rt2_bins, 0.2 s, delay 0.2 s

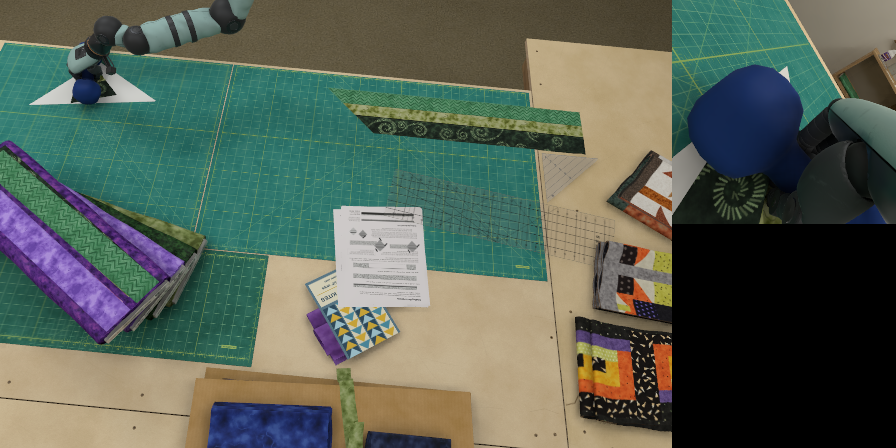R 203 -562 16, -24 -7 -97, 29 -96 0, 0, tips 16 39 121, 21 53 123, 5 51 122, -12 60 122, -33 68 109. Base. Camera 1276 208 1296, -47 -1 -88, -9 99 4

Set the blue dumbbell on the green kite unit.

0 128 128 128 128 128 128 79 128 126 128 128 134 128 128 132 128 128 128 128 128 130 127 128 128 128
